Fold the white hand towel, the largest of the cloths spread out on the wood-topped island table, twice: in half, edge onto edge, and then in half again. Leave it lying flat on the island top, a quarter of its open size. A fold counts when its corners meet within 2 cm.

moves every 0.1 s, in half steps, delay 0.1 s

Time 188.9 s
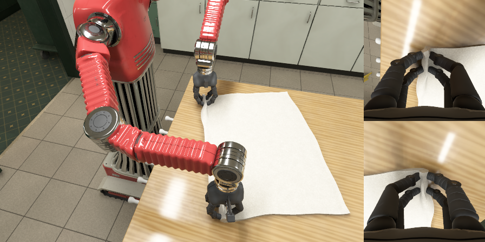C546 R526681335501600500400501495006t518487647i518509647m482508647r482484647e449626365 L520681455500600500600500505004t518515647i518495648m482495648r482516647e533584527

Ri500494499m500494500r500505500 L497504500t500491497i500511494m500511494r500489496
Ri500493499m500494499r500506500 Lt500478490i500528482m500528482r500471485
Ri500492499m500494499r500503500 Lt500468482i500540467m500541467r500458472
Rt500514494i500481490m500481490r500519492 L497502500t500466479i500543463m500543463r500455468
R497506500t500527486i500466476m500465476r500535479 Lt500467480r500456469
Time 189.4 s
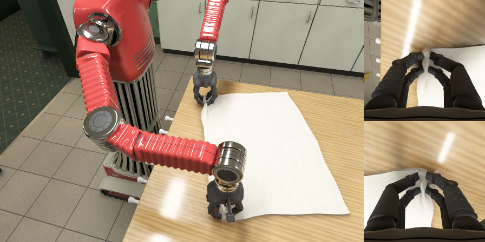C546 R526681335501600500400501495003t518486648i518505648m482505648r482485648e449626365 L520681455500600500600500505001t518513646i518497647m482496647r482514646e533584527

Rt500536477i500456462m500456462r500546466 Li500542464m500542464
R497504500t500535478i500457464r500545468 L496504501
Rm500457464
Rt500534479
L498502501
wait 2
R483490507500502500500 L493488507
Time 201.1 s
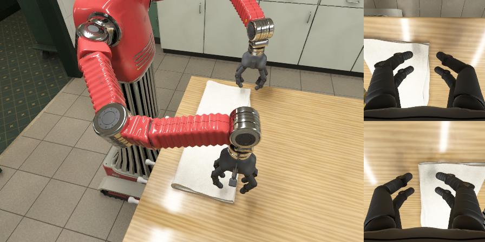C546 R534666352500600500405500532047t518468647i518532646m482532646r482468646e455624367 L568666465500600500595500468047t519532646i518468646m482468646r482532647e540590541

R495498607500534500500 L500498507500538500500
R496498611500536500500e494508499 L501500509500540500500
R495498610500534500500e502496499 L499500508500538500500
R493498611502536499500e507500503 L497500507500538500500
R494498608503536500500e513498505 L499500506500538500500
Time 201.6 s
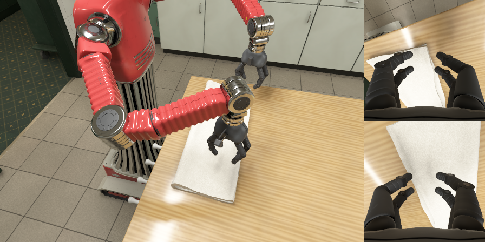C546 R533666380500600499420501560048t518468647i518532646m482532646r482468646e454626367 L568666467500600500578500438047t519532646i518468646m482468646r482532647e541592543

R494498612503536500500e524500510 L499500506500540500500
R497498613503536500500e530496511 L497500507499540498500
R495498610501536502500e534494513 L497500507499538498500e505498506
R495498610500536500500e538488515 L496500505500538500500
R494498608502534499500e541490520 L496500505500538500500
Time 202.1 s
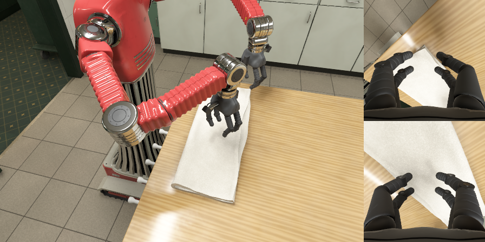C546 R532666409500600499443500582048t518468647i518532646m482532646r482468646e462624370 L568667468500600500551500414047t519532646i518468646m482468646r482532647e541592545

R493498611502536499500e549496527 L496504505500540500500
R495496610503536500500e554490530 L497504507500538500500
R497498608501536502500e556494534 L495506506500538500500
R495496607500534500500e559500541 L493508507500538500500
R493498611500536500500e563494546 L492508506500540500500
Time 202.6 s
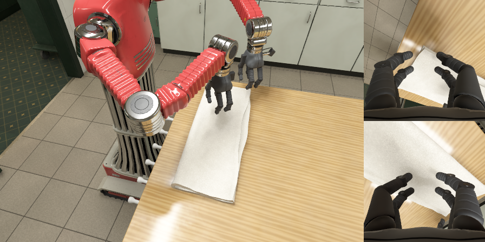C546 R531666438500600500472500596048t518468647i518532646m482532646r482468646e476623379 L567669470500600500518500402047t519532646i518468646m482468646r482532647e542594546

R496498611502536499500e563484551 L492508506500538500500
R497500608502536499500e561494557 L489510505500538500500
R497500608502536499500e561506567 L489510505500538500500
R499508602500536500500e556512568 L491510504500534500500
R504516595500536500500 L492508503500528500500
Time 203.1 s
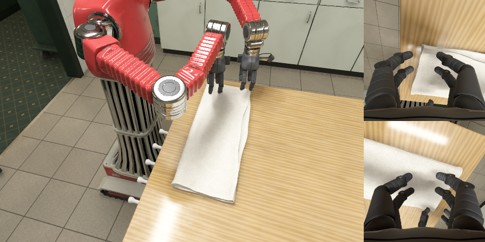C546 R530667466500600500505500600048t518468647i518532646m482532646r482468646e493622395 L565673471500600500483500401047t519532646i518468646m482468646r482532647e543596548

R506516567502528499500 L494504502500516500500
R504514544502518499500e517524534 L496500501500510500500
R503510528502512499500e506556535 L496500501500506500500
R503510528502510499500e497606554 L497500500500506500500
R503512528500512500500e491616563
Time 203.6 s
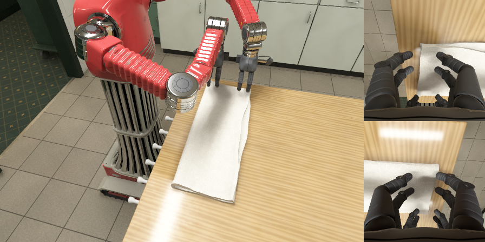C546 R532671479500600500522499598048t518468647i518532646m482532646r482468646e497635408 L564674471500600500473500404047t519532646i518468646m482468646r482532647e543597549

R505514524500512500500e490588559
R503508515500508500500e494546536
hold
hold
R497498500499500498500
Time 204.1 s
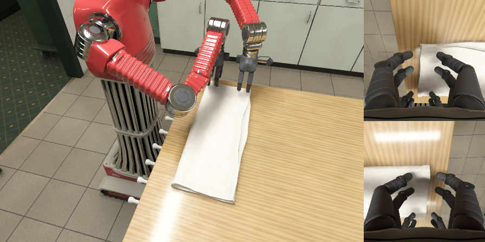C546 R533674482500600501528500596048t518468647i518532646m482532646r482468646e496647416 L564674471500600500473500404047t519532646i518468646m482468646r482532647e543597548

hold
R498498501 L497498500
R500510500500494500500 L497510500499500498500
R500524497499488498500 L500526500
R500534497 L498536501
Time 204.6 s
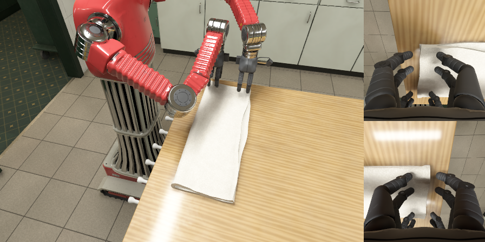C546 R533677482500600500524500597048t518468647i518532646m482532646r482468646e495647415 L564677471500600500473500404047t519532646i518468646m482468646r482532647e543599548

R500534500500496500500 L498534501
R498524501 L498524501
R498510501 L498512501
R498510501
Lr500502501
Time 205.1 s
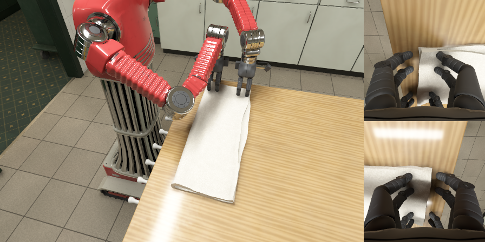C546 R533681481501600499522501598047t518469646i518532646m482532646r482468646e495649415 L564681471500600498473498404046t519531646i518468646m482468646r482531646e543601548

L500510503t500502501
Rr500499501
Ri500499500m500499500r500500501 Lt500501501i500501500m500501500r500501501
R498506501t500504500i500496500m500495500r500504501 L500508503t500496500i500505500m500505500r500497501
R498504501 L500506503
Ri500496500m500495500 L500504503t500496500i500505500m500505500r500496501
R500502503t500504500i500496500m500495500r500504500 Lt500496500i500505500m500505500
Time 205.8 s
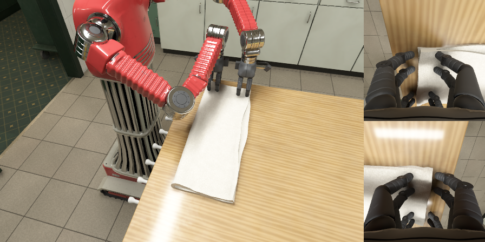C546 R533681481500600499522501598041t518471646i518528646m482527646r482470646e495649415 L564681471500600498473498404039t519528646i518473646m482473646r482529646e543601548

Rt500504500i500496500m500496500r500505500 Lt500496500i500504500m500504500r500496500
Ri500496500m500496500 Lt500496500i500504500m500504500r500495500
Rt500504500i500496500m500496500r500504500 Lt500496500i500504500m500504500
Rt500504500i500496500m500496500r500504500 L501504504t500496500i500504500m500504500r500496500
Rt500504500i500496500m500496500r500504500 Lt500496500i500504500m500504500r500496500
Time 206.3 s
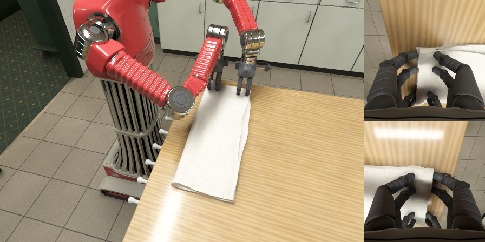C546 R533681481500600499522501598032t518474646i518522646m482521646r482473646e495649415 L564681471500600498473499404029t519524646i518479646m482479646r482525646e543601548

Rt500504500i500496500m500496500r500504500 Lt500496500i500504500m500504500r500496500
Rt500504500i500496500m500496500r500504500 Lt500496500i500504500m500504500
Rt500504500i500496500m500496500r500504500 Lt500496500i500504500m500504500r500496500
Rt500505500i500496500m500496500r500504500 Lt500496500i500505500m500505500
Ri500496500m500496500 Lt500496500m500505500r500497501
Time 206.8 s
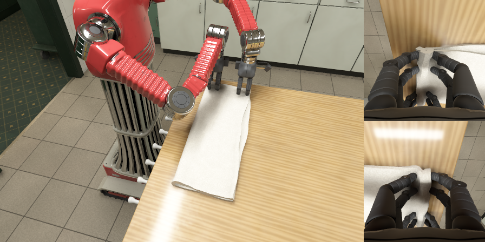C546 R533681481500600499522501598022t518479646i518517646m482516646r482477646e495649415 L564681470500600499473499404020t518520646i518485646m482484646r482521646e543601548

Rt500505500i500496500m500495500r500504500 L499504506t500496500i500505500m500505500r500497501
Rt500505500i500496500m500495500 Lt500495500i500505500m500505500r500496500
Rt500505500i500496500m500495500r500504500 Li500505500m500505500r500495500
Rt500505500i500496500m500495500r500503501 L501504504t500495500i500505500m500505500
Rt500505500i500496500m500495500r500503501 Lt500495500i500505500m500505500r500496500
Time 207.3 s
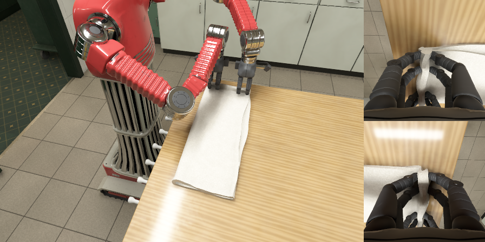C546 R533681481500600499522501598012t518484647i518512647m482510647r482481646e495649415 L564681471500600499473499404009t518516647i518490647m482490647r482517646e543601548

Rt500501500i500495500m500495500r500504501 Lt500495500i500506500m500506500r500496500
Ri500495500m500494500r500505500 Lt500500499i500507499m500506499r500495500
R498502504i500494500m500494500r500505500 Lt500500499i500508499m500507499
Ri500493499m500493499r500503500 Lt500498499i500506498m500505498r500499499
R498504501i500493499r500501500 L501504504t500486495i500519490m500519490r500482493
Ri500492499 Lt500474488i500534477m500534477r500466482
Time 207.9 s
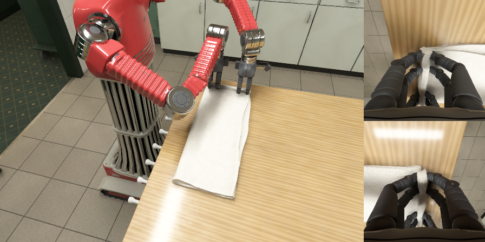C546 R533680481501600499522501598008t518484647i518507648m482505648r482482647e495648415 L564680471500600499473499404006t518516647i518494648m482494648r482517647e543601548

Rt500513495i500482490m500481489r500519492 Lt500465479i500544463m500543463r500455469
Rt500525488i500467477m500465476r500535481 Li500542464m500543464r500457470
R498502501t500534479i500457462m500457462r500547468 Lt500467480i500542465m500542465r500458471
Rt500532481i500458465m500458464r500545470
Ri500458465
hold
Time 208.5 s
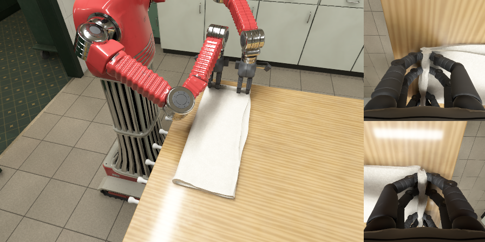C546 R533681481500600500522500598002t518486646i518504646m482501646r482485646e495649415 L564681471500600499472499404001t518513646i518496646m482496646r482514645e543601548

hold
R500480510500494500500e512478499 L503480510
R503456518500486500500e527448500 L504456519
R507424530500478500500e541412502 L508424529
R506404535501476502500e546386506 L508404536503498500500
R508390539501484502500e544370513 L510390537
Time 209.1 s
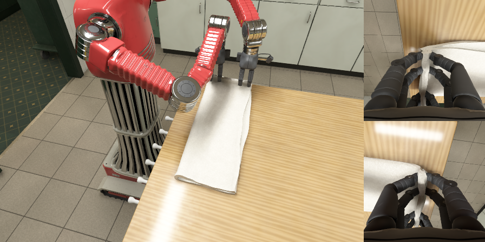C546 R535667486500600500509500600002t519486646i518504646m482501646r482485646e502632415 L566668476500600500473500404001t518513646i518496646m482496646r482514645e543593554

R508390539e533366515 L508390539
R509392540e524364522 L511392539
R508394539e514368529 L508394539
R508392539 L510392537
R508394539e492368537 L510392537
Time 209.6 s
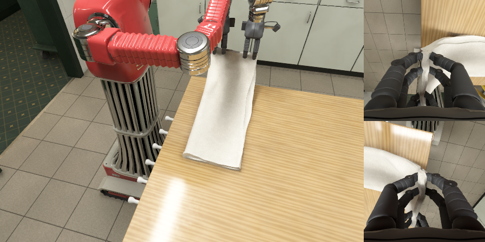C546 R538640496500600500507500600002t519486646i518504646m482501646r482485646e508599423 L569640486500600500473501404001t518513646i518496646m482496646r482514645e540580563

R507394537e481356538 L510392537
R507392530502500499500e471368538 L505394531500500500500
R498400504e461390518 L498398504
R492408471e451402491 L492408471
R479446434e455444448 L481448432500500500500
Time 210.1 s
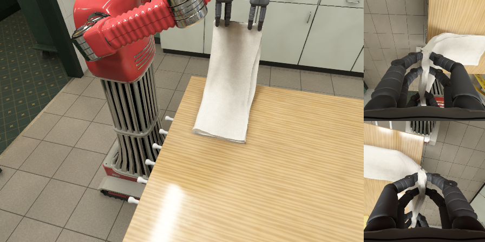C546 R538614500500600500507500600002t519486646i518504646m482501646r482485646e499566428 L570614490500600500473500404001t518513646i518496646m482496646r482514645e536569563

R472488409500502500500 L472490407496500501500
R471534405500506500500 L473532404490500503500
R476560411500510500500 L478558415484500504500
R477572423498512501500 L479574426482500506500
R478574428498510501500 L479576429481500504500
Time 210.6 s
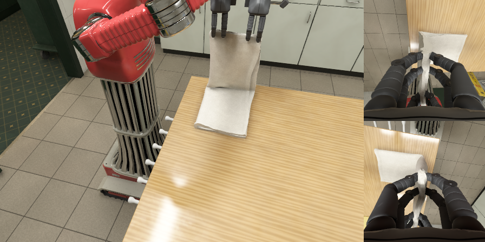C546 R532622477500600500513500599002t519486646i518504646m482501646r482485646e491569406 L564623467497600491473490404001t518513646i518496646m482496646r482514645e537575548

R478576428500510500500 L479576429481500504500
R476580426501512502500 L478578428479500505500
R478576428500510500500 L479576429481500504500
R479576429498510501500 L480576431481500504500e505548469
R479566436498510501500 L483568438484498504500m500541466
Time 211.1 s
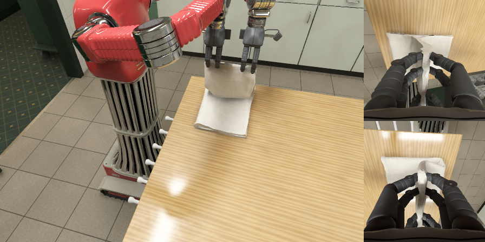C546 R527644458500600500522500597002t518486646i518504646m482501646r482485646e483580388 L558644447493596475474474407001t518513646i518496646m482496646r482514645e539588541

R482554447500508500500 L485554449486498505500
R488540462500506500500 L489538464488500504500
R489528474 L491528474491500501500i500541466
R493512487 L495512486
hold
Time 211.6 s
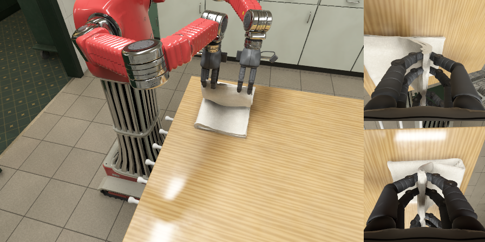C546 R524654448500600501527499596002t518486646i518504646m482501646r482485646e477586381 L556654438490594467475466410001t518513646i518496646m482496646r482514645e539595536

hold
hold
hold
hold
R497506495 L498506494497500500500
R497516485 L498518484496500501500
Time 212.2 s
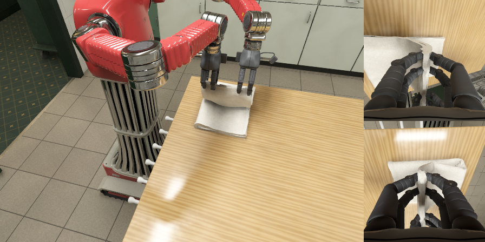C546 R524654448500600500527500596002t518486646i518504646m482501646r482485646e477587381 L556654437490594467475465410001t518513646i518496646m482496646r482514645e539596536

R494530475 L496532474494498502500
R493540466e482516481 L496540466491498501500
R492542461 L494542465491498501500m500541467
R492542461 L495542462491500501500
R492542461 L494544460491500501500
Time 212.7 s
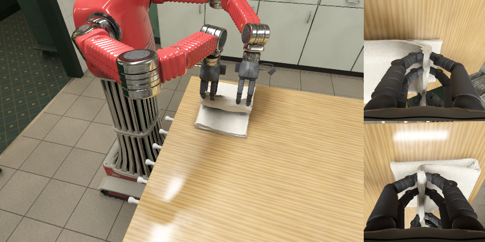C546 R523664440500600500527500596002t518486646i518504646m482501646r482485646e472592376 L555664430489591461476459412001t518513646i518496646m482496646r482514646e538604530

R491542460 L491542460493498500500
R490534465497500500500 L493532466496498501500
R489528468 L491526470
R493518476 L493518476
R494512485 L496512484
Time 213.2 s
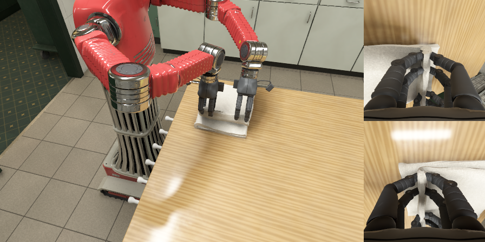C546 R521674430500600499527500596002t518486646i518504646m482501646r482485646e467597371 L553674420488590457477456413001t518514646i518496646m482496645r482514646e534611522

R495504494500500500500 L499504491
Ri500459466m500459465r500544471 Lt500468481i500540468r500458472
R497496500t500523488i500470478m500471478r500534481 L500490500t500476487i500529479m500529479r500468481
Rt500506497i500495494m500497495r500513495 L500486500t500494496i500504495m500504495r500489495
Rt500493500i500515499m500518500r500495500 L501486502t500507500i500484501m500484501r500506501
